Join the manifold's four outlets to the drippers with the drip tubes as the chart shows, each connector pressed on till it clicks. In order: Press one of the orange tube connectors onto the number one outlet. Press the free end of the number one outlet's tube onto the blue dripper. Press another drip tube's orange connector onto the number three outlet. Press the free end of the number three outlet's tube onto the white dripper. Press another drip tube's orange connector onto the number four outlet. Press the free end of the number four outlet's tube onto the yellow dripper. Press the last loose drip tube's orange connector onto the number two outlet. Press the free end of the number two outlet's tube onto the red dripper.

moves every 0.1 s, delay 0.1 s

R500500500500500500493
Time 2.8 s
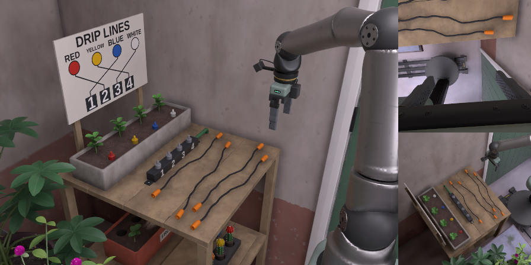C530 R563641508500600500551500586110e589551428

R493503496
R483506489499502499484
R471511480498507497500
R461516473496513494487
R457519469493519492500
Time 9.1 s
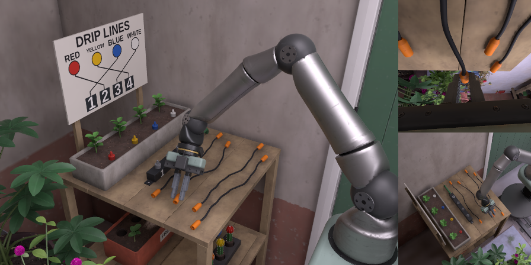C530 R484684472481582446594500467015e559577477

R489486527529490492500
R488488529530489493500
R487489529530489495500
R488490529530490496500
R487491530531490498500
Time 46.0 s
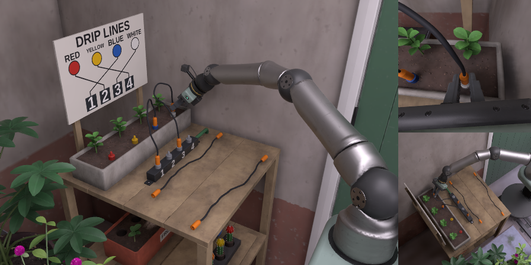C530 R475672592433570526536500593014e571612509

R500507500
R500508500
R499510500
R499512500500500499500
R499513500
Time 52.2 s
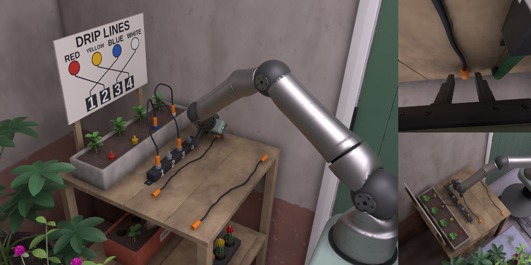C530 R522694580536571560414499551035e550598490

R501505501
hold
hold
R500499500500501500464
hold
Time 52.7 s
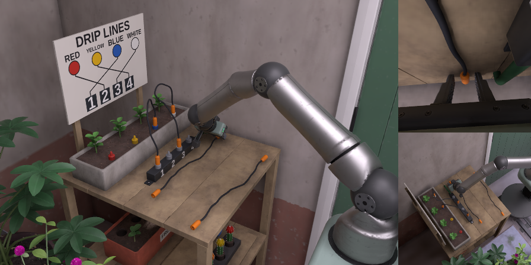C530 R523696580536571561414499551035e550600491

hold
hold
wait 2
R505490496
R511478491499500500500
R518467484494504504500
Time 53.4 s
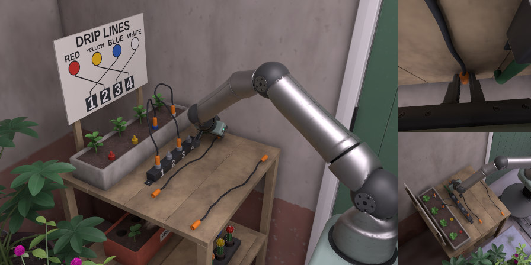C530 R524694580536571560415499552015e550598490

R522464478488509508500
R522467475484513512500
R518475474481516514500
R516481473480517516500
R514484470481517518500
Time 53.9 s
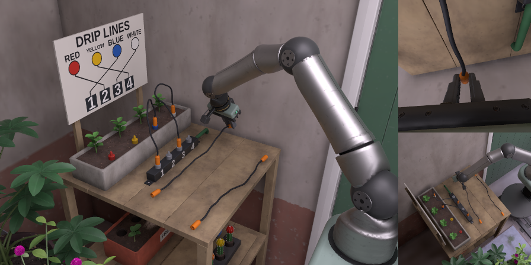C530 R534678568532587537425499567015e567581488

R510486468483516519500
R502488469484516520500
R487491477485516521500
R472494487487516522500
R464499496488516523500
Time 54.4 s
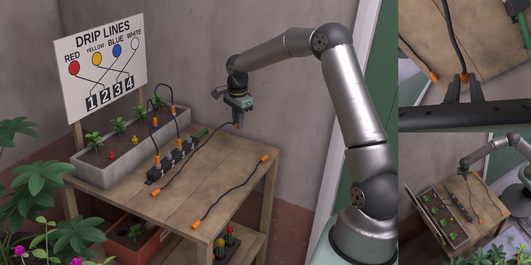C530 R536670552503600503449499586015e584573487

R463500503489516524500
R463502507491517524500
R463502509493517525500
R463504509495516526500
R462506509496516526500
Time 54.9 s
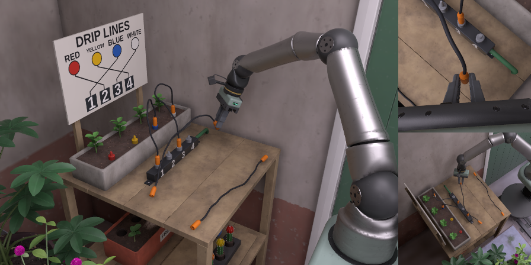C530 R516670553459591491478499598015e592579495

R458510510497515523500
R457515510498513520500
R465516507500508512500
R477514503500503505500
R488508500500501502500
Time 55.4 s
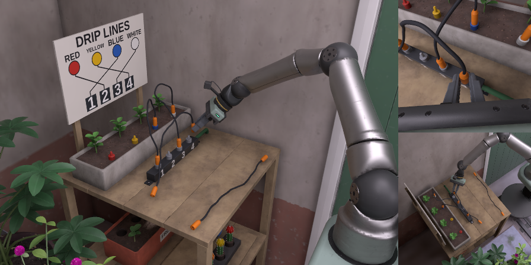C530 R495677558428570501502500600015e597591505

hold
hold
hold
R499501500
R500502500
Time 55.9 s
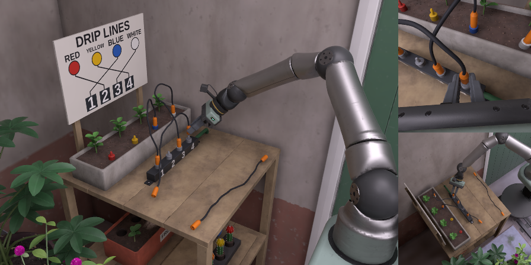C530 R492679558427569502502500600015e595594507

R500503500
R500503500
R500503500
R500504500
R500505500
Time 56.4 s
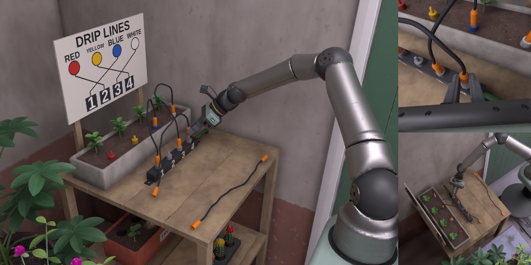C530 R492680558427569502502500600015e595595507

R499505500
R499505500
R499506499
R499507499
R499507499
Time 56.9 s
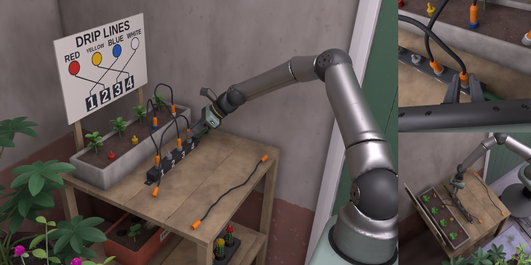C530 R492682558427568502503500600015e595596508

R499508499
R499510499
R499511500
R499510499
hold
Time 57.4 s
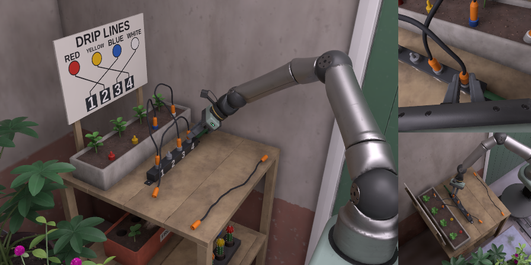C530 R492684558427568502503500600015e596598509

R499506499
R499504499
R499502499
R499500500
R499498500
hold
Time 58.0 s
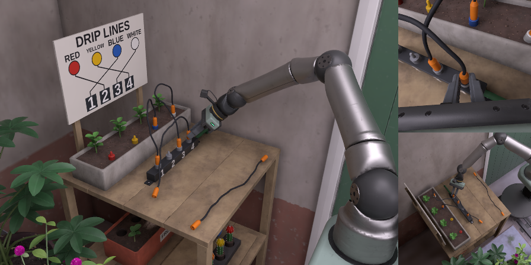C530 R492684558427568502503500600015e595597509

R500497500
hold
hold
R500500500500500500500
hold
hold
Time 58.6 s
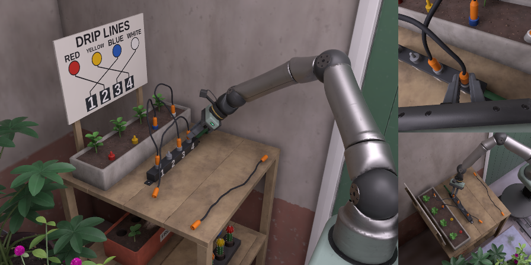C530 R492684558428569502502500600015e595597508

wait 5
R500500500500500500519
hold
hold
hold
R502498500
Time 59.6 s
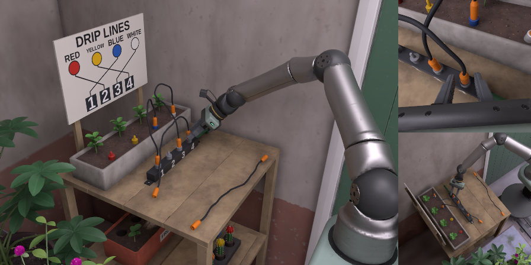C530 R492684558428569502502500600034e595597508

R509490498
R516481494500502500500
R519475484500507496500
R515475474499513492500
R504482468498519488500
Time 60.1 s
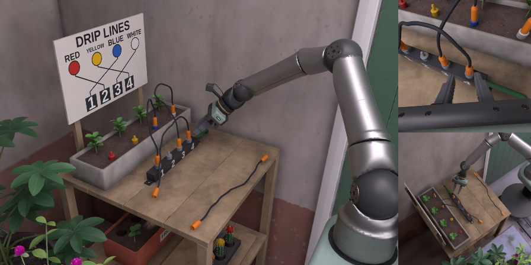C530 R499675554431572507510500599034e599588503

R496491467496523486500
R490495469495523486500e446467445
R489497472495523486504e449479450
R487499473493524486500e452489456
R484501472492525487497e453497460
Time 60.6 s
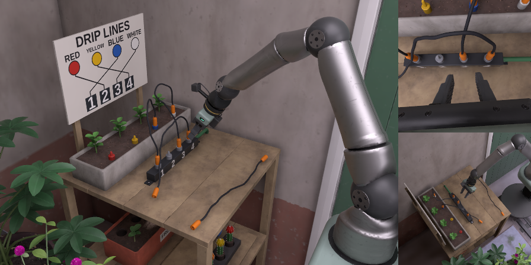C530 R495671537457587524550501587038e576567476

R484502473491526487500e455505467
R483504473490526488500
R482505473489525489500
R483505472488525490500
R483505473486525492500
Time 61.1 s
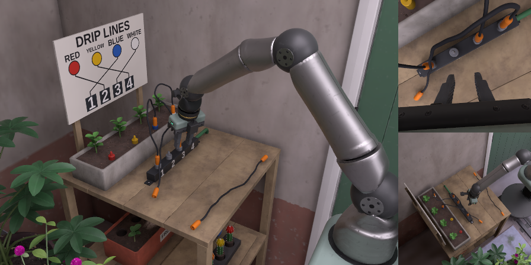C530 R486673522488598518584500554035e554569460

R482505474486525494500
R483506475485525495504
R483507473485525496500
R483508473485525498500
R482510473485524500497
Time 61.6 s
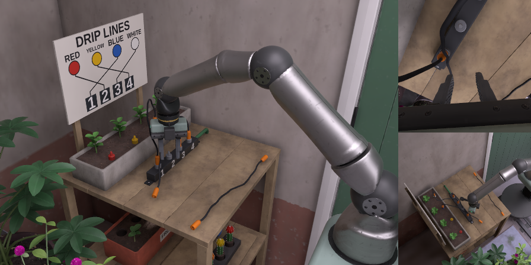C530 R477676507501600493600499508039e542579460

R480513469485522501500
R478517466487520502500
R483518472493512502500
R490516483498504501500
R496510492
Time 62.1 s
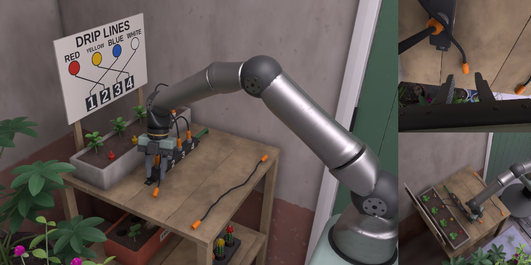C530 R466684492494596473597499475036e537586462

hold
R500500500
hold
hold
R501507499499500500500
R501514497498499501500
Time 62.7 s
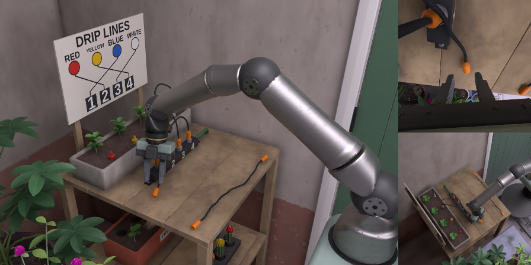C530 R466686490493596473597500475036e536586461

R501517497498498501500
R500516497499498500500
R500514497499499500500
R500511498
R501507499
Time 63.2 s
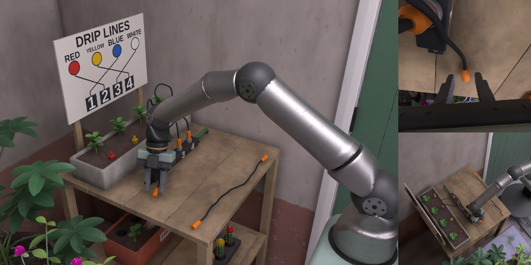C530 R466694489494595470597499477036e534590463

R500505499
R500503499
hold
hold
R500500500500500500464
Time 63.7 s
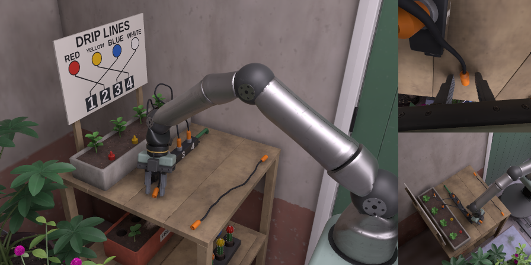C530 R466696488493595470597500477036e534591464

hold
hold
hold
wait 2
R500488503
R498475508502500499500
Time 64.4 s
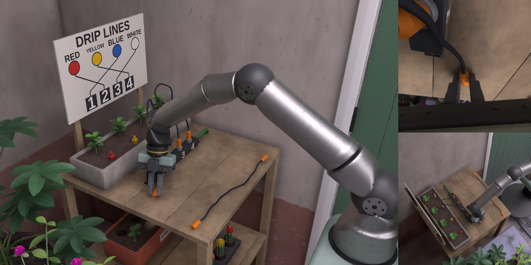C530 R466696488493595470597500477014e534591464

R493466518511498498500
R488465526520496496500
R486470530526496495500
R485477532529496495500
R483480533530495495500
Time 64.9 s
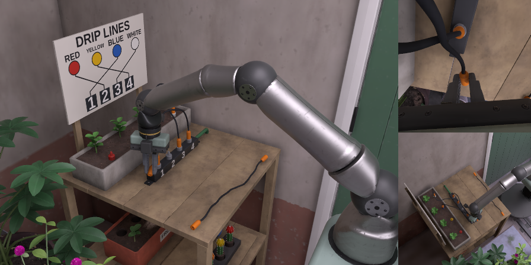C530 R462680499499600495598500481014e533587456

R483481534530495495500
R482483535531495496500
R482484535531495497500
R482486536531495498500
R482488538530495498500
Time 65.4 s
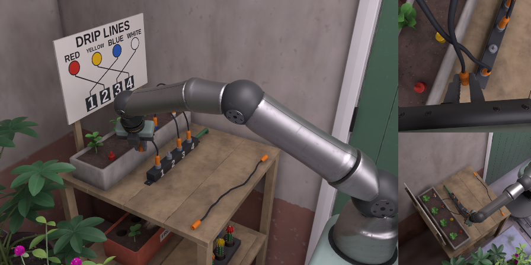C530 R453670518505587549600500490014e524594442

R483493541529496498500
R484498542525496499500
R488505534516497500500
R494509524507498500500
R498508512
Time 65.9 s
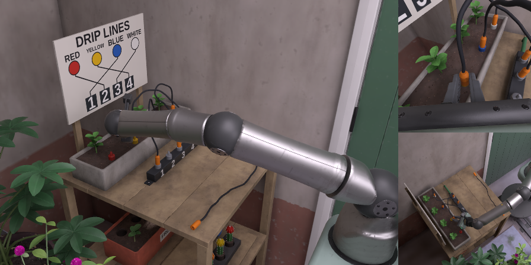C530 R445667539503557582600500497014e515612439

hold
hold
hold
hold
R500501500501500500500
R500503500502500500500
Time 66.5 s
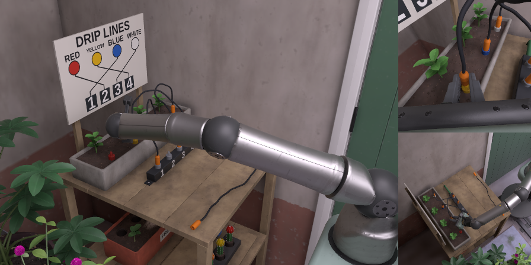C530 R444669542502555583600500498014e514614441

R500504500502500500500
R501504500502500500500
R501504500
R501504500
R501505500
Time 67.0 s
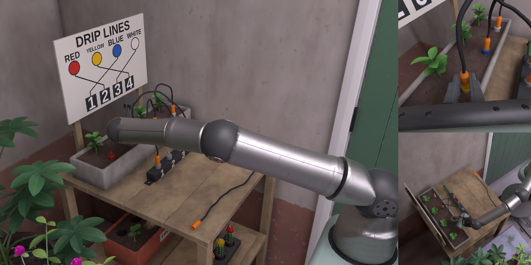C530 R444671542502553585600500498014e514616439

R500505500
R500505500
R500506500
R500508500
R501508500
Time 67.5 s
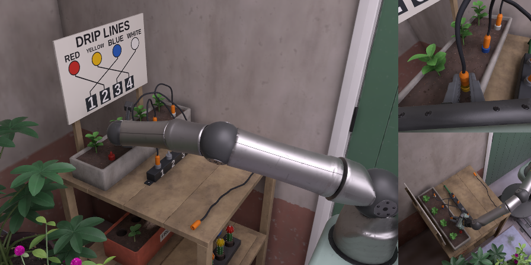C530 R444673542502552585600500498014e513617439

R501510500
R501512500
R501512500
R501509500
R501508499
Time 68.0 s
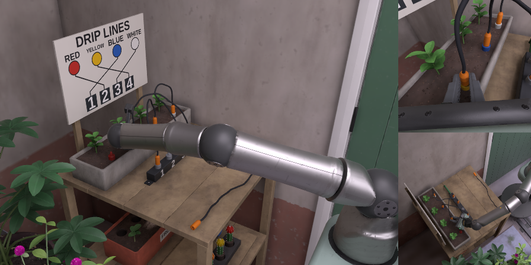C530 R444675542501551586600501498014e513618438

R501505499
R501503499
R501501499
R501500499
R501499499
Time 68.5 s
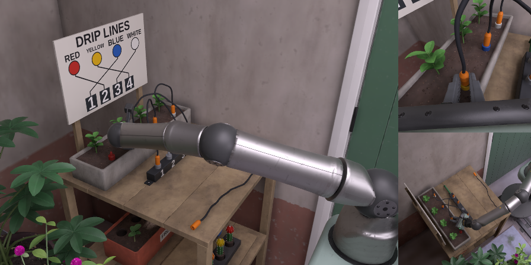C530 R444675542502552585600500498014e513618438

R501498499
hold
hold
R500500500
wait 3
R500500500500500500519
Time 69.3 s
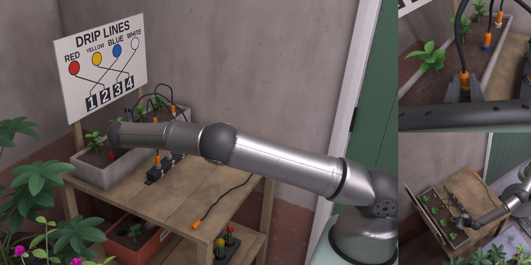C530 R444675542502553585600500498014e513618439

hold
hold
hold
R500498495
R497493484
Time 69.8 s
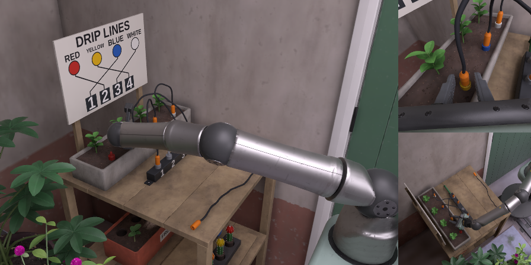C530 R444675542502553585600500498033e513618439

R491488474499501500500
R482486470497502500500
R480489468493502500500
R491494467488504500500
R507497466483506501504
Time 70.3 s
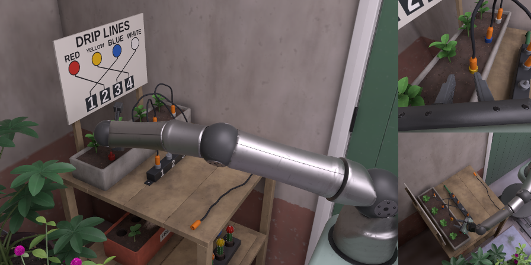C530 R438669529503557582600500496033e513616436

R520502465477508502500
R528505464473509503500
R532506466471509504497
R534507466471510505500
R534508465471510506500
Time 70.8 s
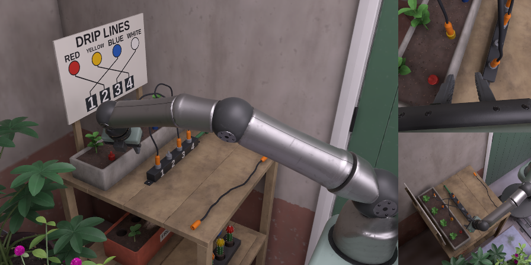C530 R448670509509586550598500482034e521598437

R534508465471510507500
R536507467472510509500
R537506468472510510500
R537506468472509510504
R536506468473509511500
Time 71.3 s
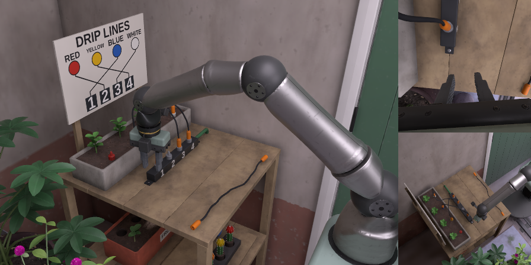C530 R467674490499600499593501464034e537578445

R535507468473510512497
R535508468474510513500
R535509468475510514500
R536511466477509513500
R538516465482507511500
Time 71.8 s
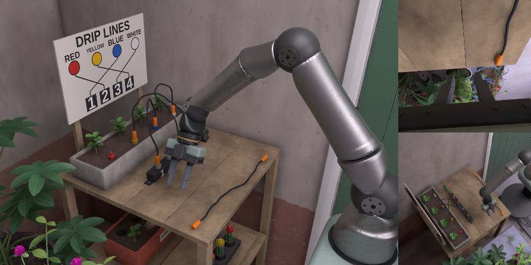C530 R486678472472585455585501448035e556567457

R535519466487505507500
R524517474494502503500
R512513485498500501500
R504507493
hold
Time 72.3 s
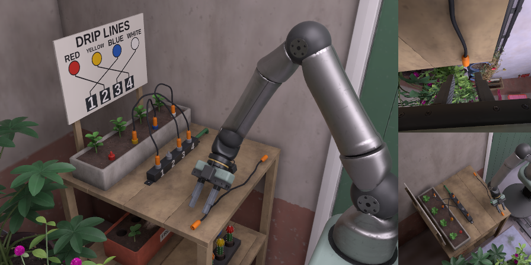C530 R500686457459571443581500442035e562566463

hold
R499507498
R497514497
R496517496
R497516495500501500500
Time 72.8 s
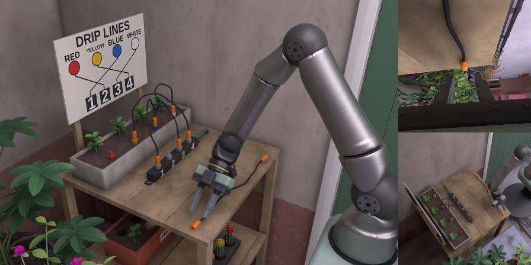C530 R499689456459571442582500442035e560568465

R497512496
R497509497
R499506498
R500504499
hold
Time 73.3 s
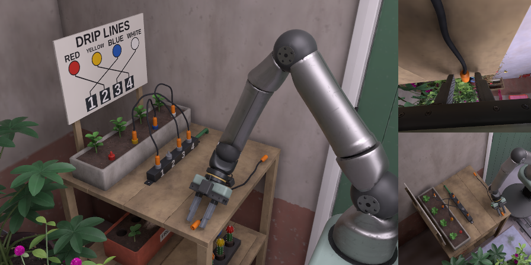C530 R498695454459571442581500441035e556572468

hold
R500500500500500500465
hold
hold
hold
